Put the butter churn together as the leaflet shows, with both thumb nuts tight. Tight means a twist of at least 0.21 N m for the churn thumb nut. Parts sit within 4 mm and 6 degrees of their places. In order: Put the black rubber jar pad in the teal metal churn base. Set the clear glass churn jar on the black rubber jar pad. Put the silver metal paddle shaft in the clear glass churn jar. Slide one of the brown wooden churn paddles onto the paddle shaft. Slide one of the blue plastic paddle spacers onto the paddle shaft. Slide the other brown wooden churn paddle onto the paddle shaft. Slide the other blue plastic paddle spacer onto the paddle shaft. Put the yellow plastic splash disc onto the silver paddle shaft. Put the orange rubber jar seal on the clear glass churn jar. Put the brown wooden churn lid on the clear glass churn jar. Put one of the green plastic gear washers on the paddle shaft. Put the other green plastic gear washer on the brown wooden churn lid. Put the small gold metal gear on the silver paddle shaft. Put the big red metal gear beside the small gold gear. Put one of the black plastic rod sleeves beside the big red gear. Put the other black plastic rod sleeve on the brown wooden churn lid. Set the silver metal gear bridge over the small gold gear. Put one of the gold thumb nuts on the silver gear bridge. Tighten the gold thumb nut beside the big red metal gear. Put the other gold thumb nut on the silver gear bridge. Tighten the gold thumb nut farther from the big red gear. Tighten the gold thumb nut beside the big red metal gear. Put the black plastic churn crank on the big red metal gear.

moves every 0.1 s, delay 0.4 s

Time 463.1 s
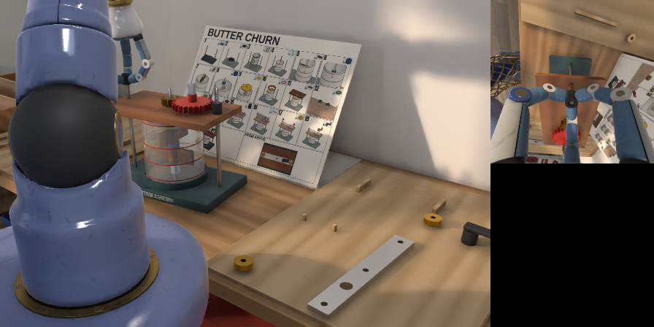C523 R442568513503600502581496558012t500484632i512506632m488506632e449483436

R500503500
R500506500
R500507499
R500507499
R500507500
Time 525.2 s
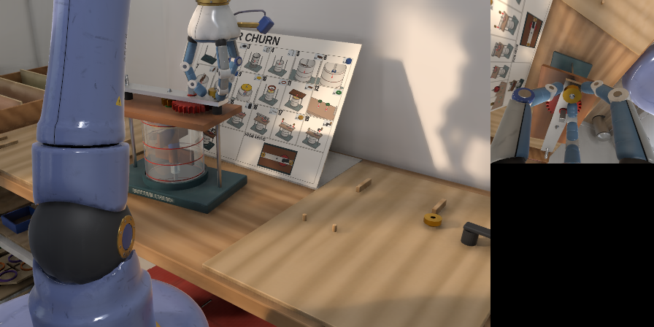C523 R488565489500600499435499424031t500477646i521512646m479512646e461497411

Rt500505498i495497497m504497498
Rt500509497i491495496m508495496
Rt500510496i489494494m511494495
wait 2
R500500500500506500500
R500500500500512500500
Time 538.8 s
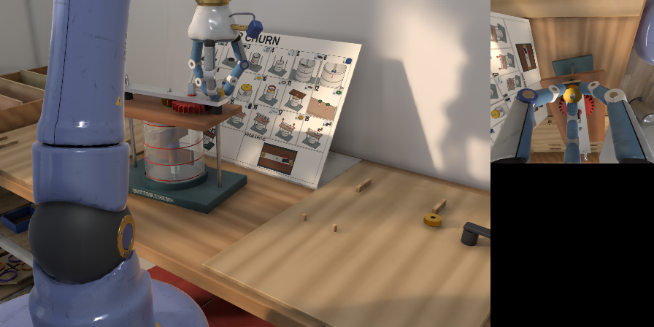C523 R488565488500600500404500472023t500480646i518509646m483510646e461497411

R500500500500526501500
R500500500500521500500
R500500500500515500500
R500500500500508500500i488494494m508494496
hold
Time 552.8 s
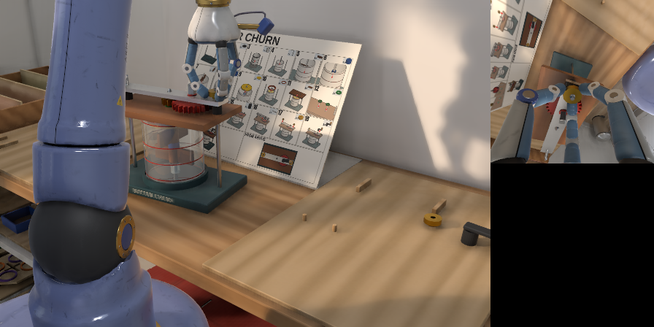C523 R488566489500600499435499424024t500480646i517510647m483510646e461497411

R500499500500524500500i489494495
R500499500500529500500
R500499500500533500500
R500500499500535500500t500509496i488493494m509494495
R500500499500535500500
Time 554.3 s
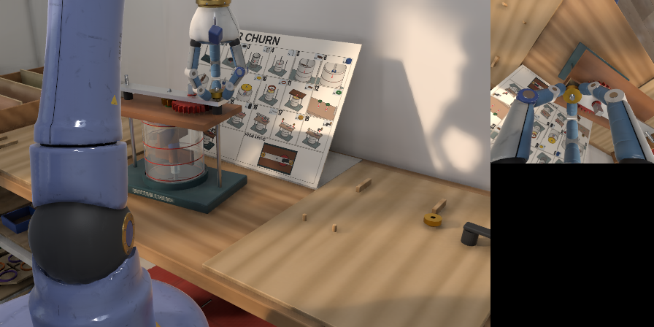C523 R489566488499600500411499547023t500480646i517510646m483510646e458498412

R500499500500505500500
R500499500500512500500
R500500500500518500500
R500500500500524500500
R500499500500529500500
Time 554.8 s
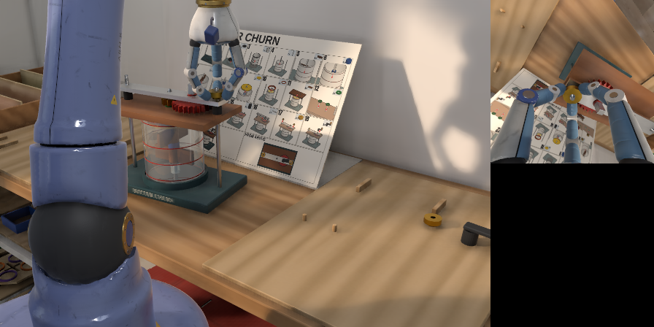C523 R489566488499600500414499551023t500480646i517510646m483510646e458498412

R500499500500533500500
R499499500500535500500
R499499500500535500500
R499499500500535500500
R499499500500535500500m510496496
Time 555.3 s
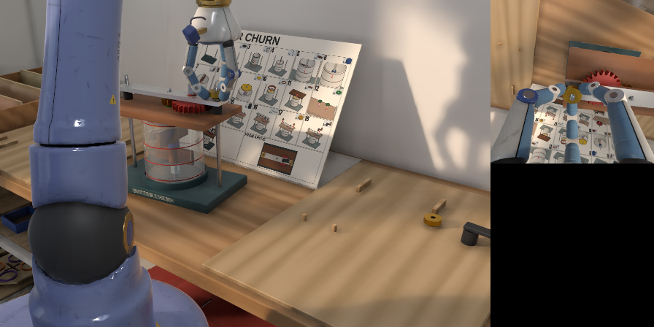C523 R488566487499600500443500582023t500480646i517510646m483509646e458498412

R500499500500531500500
R500499500500526500500
R499499500500521500500
R499499500500515500500
R499499500500508500500
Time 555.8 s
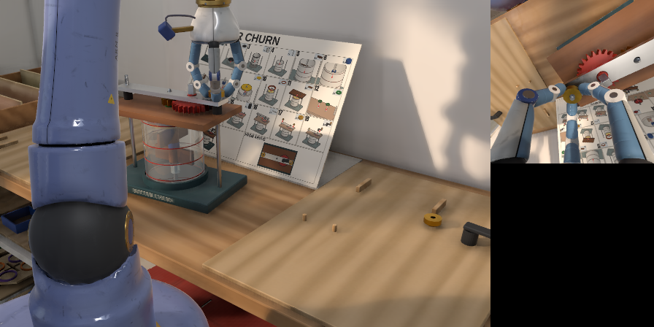C523 R488566487499600500506500600023t500480646i517510646m483510646e457498413

hold
hold
R500499500500504500500
R500499500500511500500
R499499501500518500500
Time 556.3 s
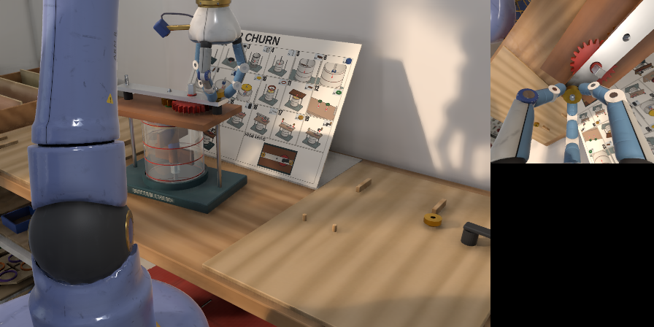C523 R487566487499600500534500594023t500480646i517510646m483510646e456498413

R499499501501524500500
R499500501501529500500
R500500501500533500500e494501503
R500499501500535500500
R500499501500535500500
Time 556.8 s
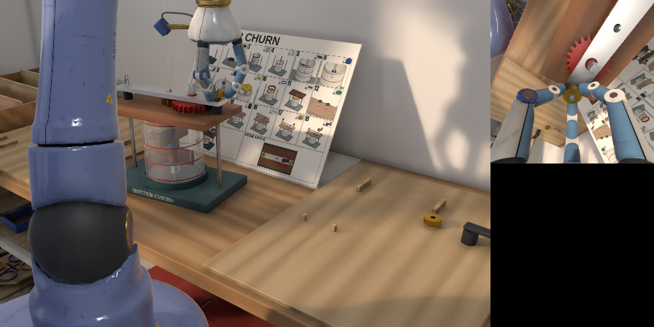C523 R487566487500600500553500585023t500480646i517510646m483510646e456498413

R500499501500535500500
R500499501500534500500
R500499501500531500500
R500500501500527500500
R500499500501521500500
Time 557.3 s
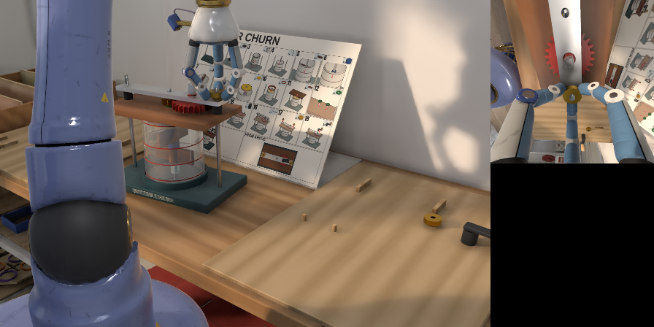C523 R487566487500600501590500543023t500480646i517510646m483510646e454498414

R500499500501515500500
R500500501500508500500
hold
hold
R500499500500505500500
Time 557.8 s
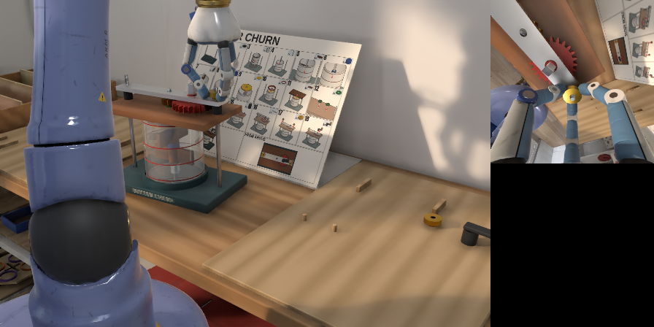C523 R486566487500600501599500488023t500480646i517510646m483510646e452498414

R500499500500511500500
R500500501500518500500
R500500501500524500500
R500499500500529500500
R500499500500533500500
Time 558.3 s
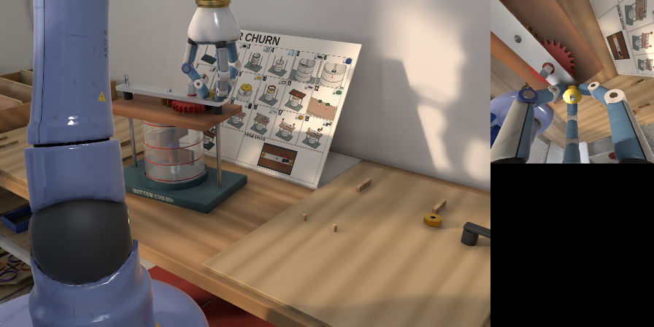C523 R486566488500600501598500478023t500480646i517510646m483510646e452498415

R500499500500535500500e493502503
R501499501500535500500
R501499500500535500500
R501499500500534500500
R500499500500531499500
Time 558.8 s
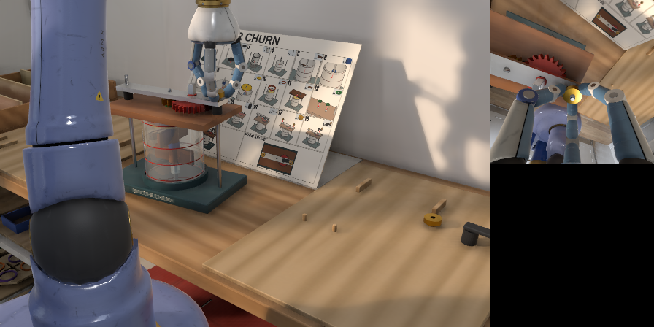C523 R486566488500600500574500433023t500480646i517510646m483510646e451499415

R500500500500527499500
R500499500500521500500
R501499500500514500500
R501500500500508500500
Rm510494495
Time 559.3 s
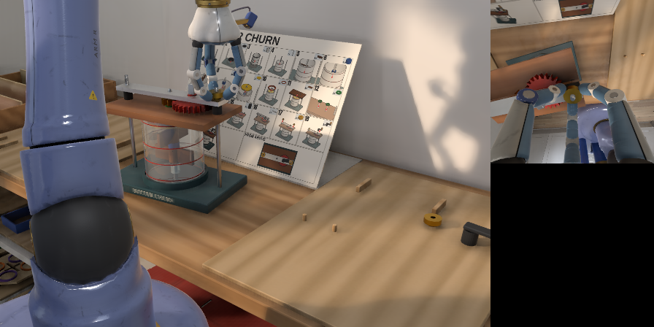C523 R487566489501600500521500402023t500481646i517510646m483510646e448500417

hold
hold
Rt500504499i494496498m505497498
Rt500501500i500499500m500501500
Rt500499500i501500500m499501500
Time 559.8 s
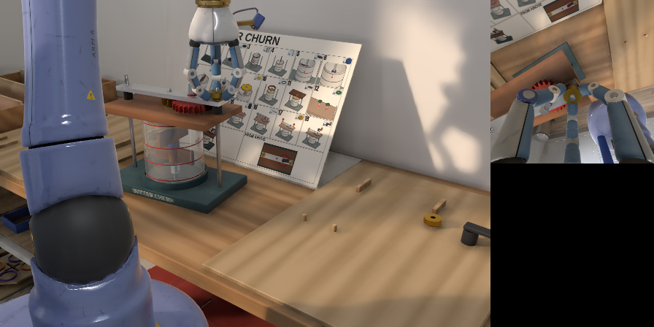C523 R487566489501600500502500400023t500481646i517510646m483510646e447500417

Rt500498500i501501500m499501500
R500500500i502501500m499501500
Rt500497500i503501500m498502500
Rt500496500i503502500m496503500
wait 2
Ri501501500m499500500
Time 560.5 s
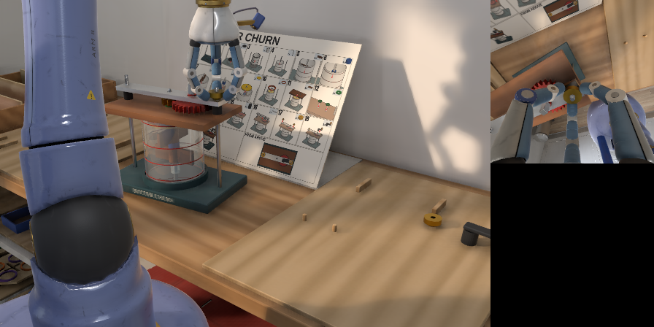C523 R487566489501600500502500400028t500478647i519511647m481511646e447500417

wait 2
R500496500i501500500
R500492500500499500500
R500491500500494500500
R500494499500487500500t500499500
R500497499500479500500
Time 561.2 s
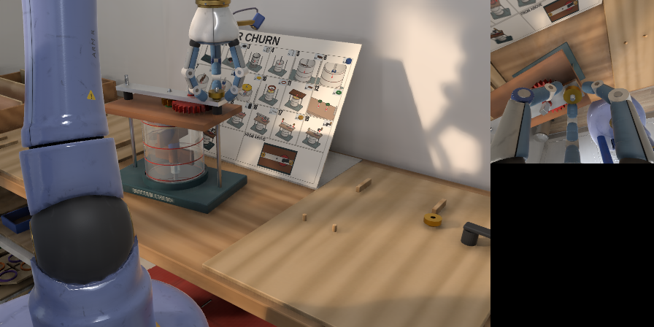C523 R487566489501600500502500400036t500474647i522513647m477513646e447500417

R501499500500472500500
R501499500500464500500
R500499500500457500500
R500500500500453500500
R500500500500451500500
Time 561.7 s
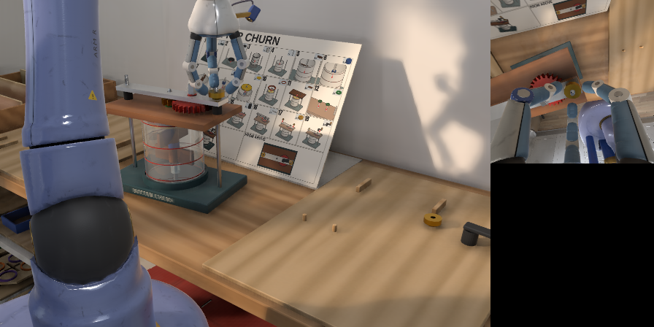C523 R487563489501600500521500402037t500474647i523513647m477513646e448499416

R500500500500450500500
R500500500500450500500
R500500500500450501500e502500500
R500500500500450500500
R500500500500450500500
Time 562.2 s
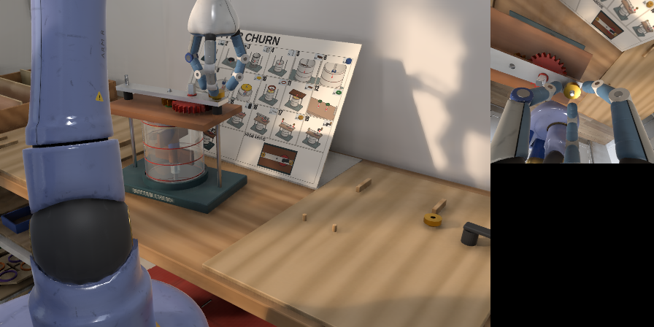C523 R486563488501600500585499448037t500473647i523513647m477513646e451499415

R501499499500450500500
R500499500500450500500
R499500500500450500500
R500500500500450500500
R501500500500450500500
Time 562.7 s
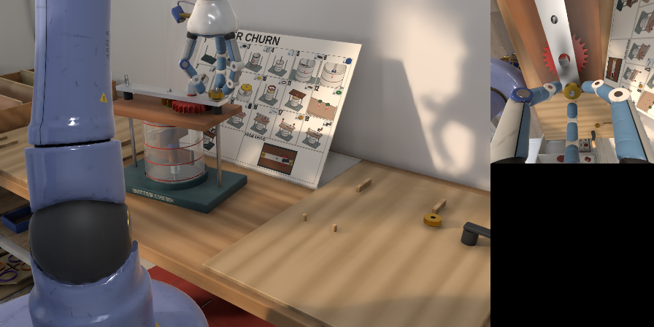C523 R486563487500600501592499539037t500473647i523513647m477513646e454498414

R500500500500450500500
R500500500499450500500
R500499500499450500500
R500499500500450500500
R500500500500450500500
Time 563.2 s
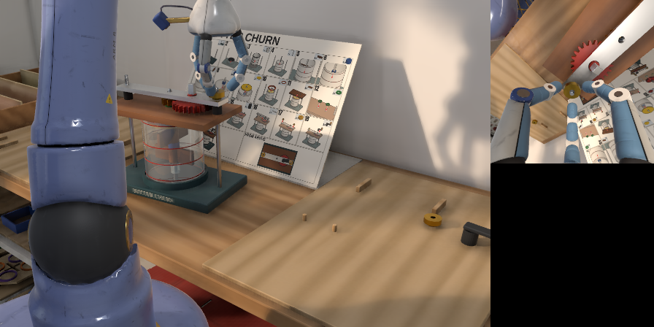C523 R487563487499600501531499595037t500473647i523513647m477513646e456498412

R500500500500450500500
R500500500500450500500
R500500500500450500500e500499499
R500500500500450500500e499499499
R500500500500451500500
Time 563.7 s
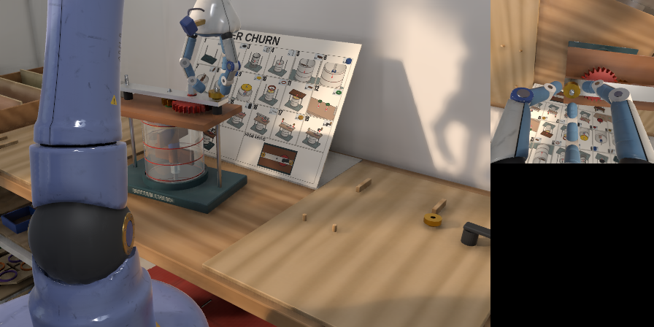C523 R488563487499600500433500574037t500473647i523513647m477513646e458498412

R500499500500452500500
R500499500500455500500
R500500500500461500500
R500500500501467500500
R500500500501476500500
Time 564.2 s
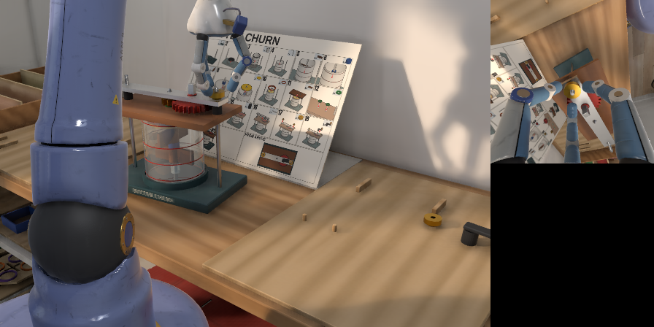C523 R488563488500600499401500490037t500473647i523513647m477513646e459497412

R500500499500484500500
R500503500500491500500
R500506500
R500507499
R500506499
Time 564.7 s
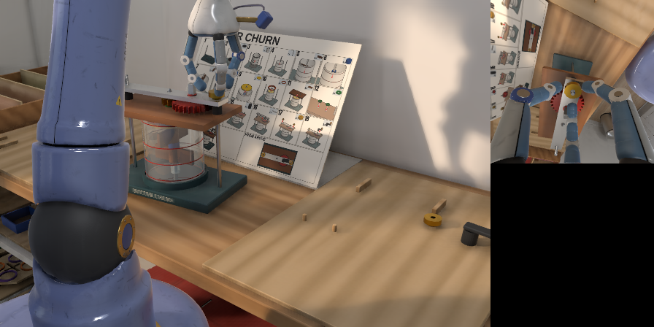C523 R488563489500600500429500429037t500473647i523513647m477513646e461497411

hold
R500501500
hold
hold
Rt500503500i497498500m502499500
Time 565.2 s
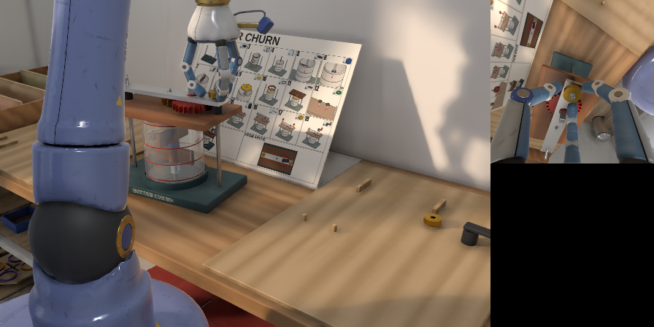C523 R488566489500600499435500424037t500473647i523513647m477513646e461497411

Rt500505500i495497500m504498500
Rt500505500i495497500
Rt500505500i497499499m504498500
Rt500505500i499500499m504498500
Rt500501500m504498500
Rt500502499i497499499m501499499
Rt500505497i493496497m505497497
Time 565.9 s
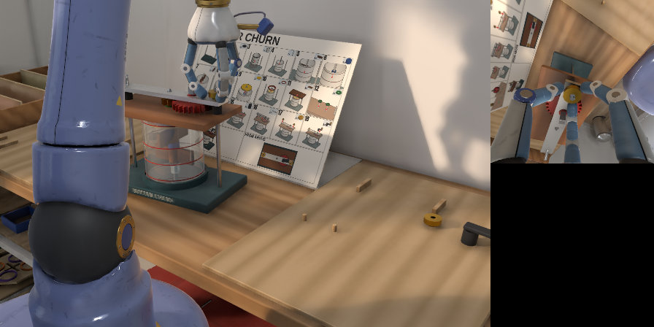C523 R488566489500600500435500424030t500477647i520511647m480512646e461497411

Rt500508496i491495496m507495496
Rt500506497i493496497m506496497
Rt500506498i493495497m506496497
Rm507496497
Rt500507498
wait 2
R500499500500505500500
R500499500500510500500t500507497i492495497
R500500500500515500500m507495497
R500500499500519500500i491495496
R500499499500523500500
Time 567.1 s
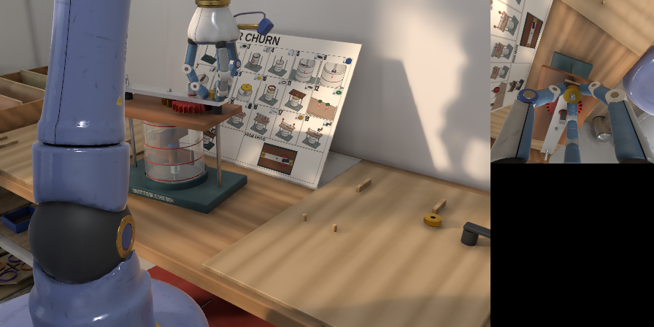C523 R488566489500600500435500424024t500480647i518510646m483510646e461497411

R500499500500526500500
R500499500500525500500
R500499500500521500500
R500499500500517501500
R500499500500512501500
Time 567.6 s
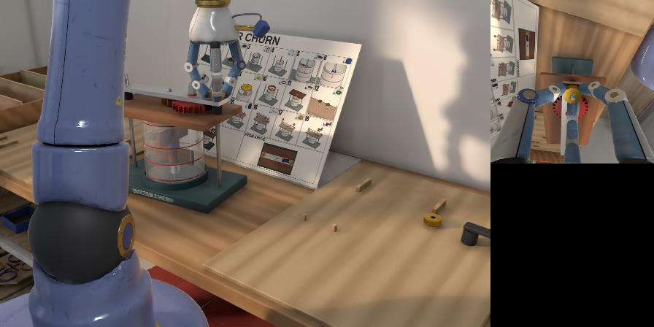C523 R488566489500600499415500447024t500480647i518510646m483510646e460497411

R500499500500506500500t500506497i493496497m505496497
hold
hold
hold
hold
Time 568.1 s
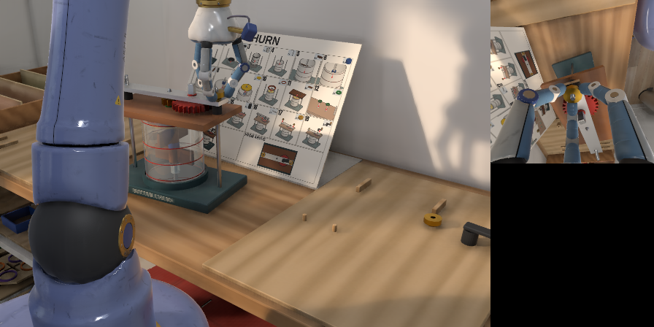C523 R488566488499600499402499481024t500480647i518510646m483510646e460497411

hold
hold
R499498499
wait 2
R500499500500505500500t500508497i491495496m507496497
R500499500500510500500t500509496i490494495m508495496
R500499500500515500500t500510496i489494495
R500499499500520500500t500507498i492496497m505497498
R500499499500524500500
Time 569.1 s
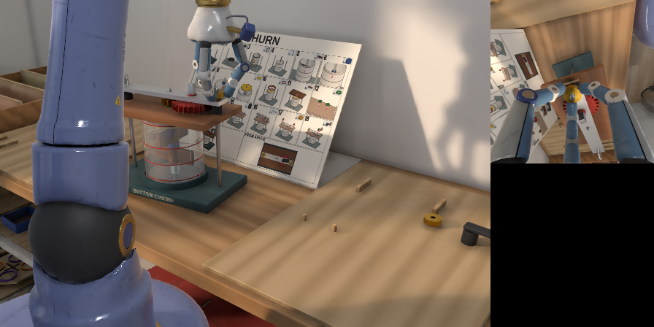C523 R488566488500600499402500483024t500480646i518510646m483509646e460497411

R500499500500526500500
R499499500500524500500t500507497
R499499499500521500500e495501502
R500499499500517500500
R499499500500512500500t500507497i492494496m507496497
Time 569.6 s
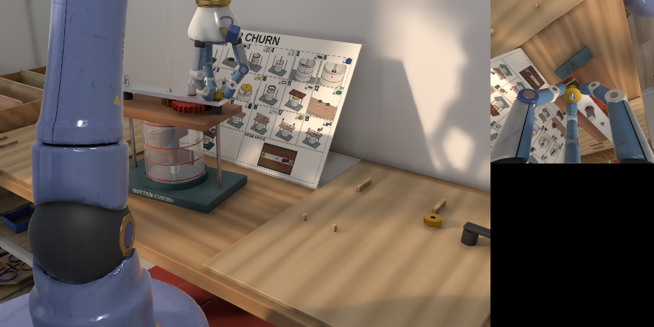C523 R489566488500600500402500519024t500480647i518510646m482509646e460497411

R500499500500506500500t500509496i491494495m508495496
R500499500500502500500i490493495m509495496
hold
hold
R499499500500504500500t500508496i491495495m507496497
